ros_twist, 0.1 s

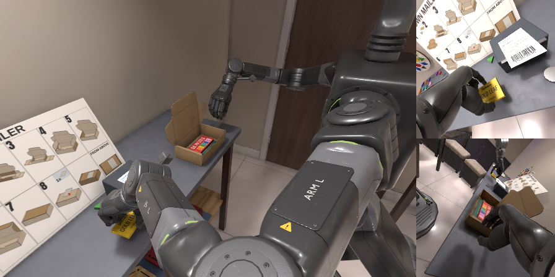R 472 -194 899, 0 14 -99, 2 99 14, 29, tips 15 25 124, 21 69 125, 4 69 125, -13 70 122, -27 72 109. L 460 400 856, 0 0 -100, -99 -17 0, 33, tips 15 -14 124, 15 -77 125, 6 -45 63, -10 -43 56, -22 -42 51. Base. Camera 97 631 1364, 40 -74 -55, -88 -48 1

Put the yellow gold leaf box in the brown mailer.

right_twist: {linear: {x: 0.000, y: 0.000, z: 0.000}, angular: {x: 0.00, y: 0.00, z: 0.00}}
right_gripper: {position: 0.029}
right_thumb: {thumb_x: 0.000, thumb_y: 0.000, thumb_z: 0.000}
right_index: {index_x: 0.000, index_y: 0.000, index_z: 0.000}
right_middle: {middle_x: 0.000, middle_y: 0.000, middle_z: 0.000}
right_ring: {ring_x: 0.000, ring_y: 0.000, ring_z: 0.000}
right_little: {little_x: 0.000, little_y: 0.000, little_z: 0.000}
left_twist: {linear: {x: -0.035, y: -0.019, z: 0.069}, angular: {x: 0.00, y: 0.00, z: 0.00}}
left_gripper: {position: 0.018}
left_thumb: {thumb_x: 0.000, thumb_y: 0.000, thumb_z: 0.000}
left_index: {index_x: 0.000, index_y: 0.000, index_z: 0.000}
left_middle: {middle_x: 0.000, middle_y: 0.000, middle_z: 0.000}
left_ring: {ring_x: 0.000, ring_y: 0.000, ring_z: 0.000}
left_little: {little_x: 0.000, little_y: 0.000, little_z: 0.000}
cmd_vel: {linear: {x: 0.000, y: 0.000}, angular: {z: 0.00}}
